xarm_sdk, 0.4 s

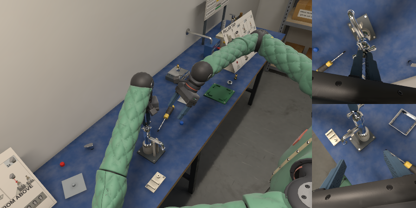R 633 7 218, 27 50 -82, 88 -48 -1, 80. L 702 133 211, -1 0 -100, 64 77 -1, 8. Base. Camera 232 652 965, 45 -57 -68, -80 -60 -3
right.set_servo_cartesian([632.8, 7.3, 218.4, -179.6, -35.0, 60.9])
right.set_gripper_position(620)
left.set_servo_cartesian([702.4, 133.2, 211.2, -179.7, -0.3, 140.6])
left.set_gripper_position(60)
base.move(0.0, 0.0, 0.0)

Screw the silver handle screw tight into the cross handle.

right.set_servo_cartesian([632.9, 7.2, 218.3, -179.6, -35.0, 60.9])
left.set_servo_cartesian([702.5, 133.2, 210.7, -179.6, -0.4, 140.5])
left.set_gripper_position(114)
